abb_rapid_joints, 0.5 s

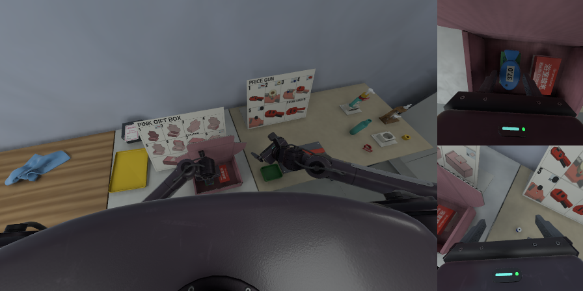R joints 3 75 -51 122 -1 -33 45, 433 -245 176, 65 19 -73, 54 -79 28, 110. L joints 2 16 -44 97 -41 -80 95, 337 29 57, 12 2 -99, 17 -99 0, 57. Torso joints 945. Base. Camera 119 -7 797, 47 -4 -88, -8 -100 0
T_ROB_R: MoveAbsJ [2.6,75.4,-50.8,121.9,-0.8,-32.6,45.0], vmax, fine, tool0;
T_ROB_R: g_MoveTo 110.0;
T_ROB_L: MoveAbsJ [1.7,15.7,-43.7,96.6,-41.0,-80.0,95.4], vmax, fine, tool0;
T_ROB_L: g_MoveTo 56.6;
Set_torso [944.7];
Set_base [0.0,0.0,0.0];

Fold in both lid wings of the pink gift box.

T_ROB_R: MoveAbsJ [2.6,75.3,-50.8,121.8,-1.0,-32.6,45.0], vmax, fine, tool0;
T_ROB_L: MoveAbsJ [-7.2,6.4,-30.8,107.8,-47.2,-94.0,88.0], vmax, fine, tool0;
